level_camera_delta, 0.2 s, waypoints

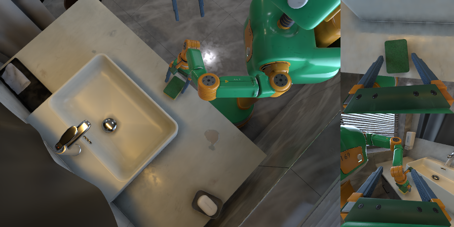R 61 804 513, 15 17 -97, -99 2 -15, 80. L 10 1071 334, -26 88 -39, -81 1 58, 80. Camera 1109, -1 98 19, 100 1 0

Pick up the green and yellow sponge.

R500500500500500500500 L499506499500500500500
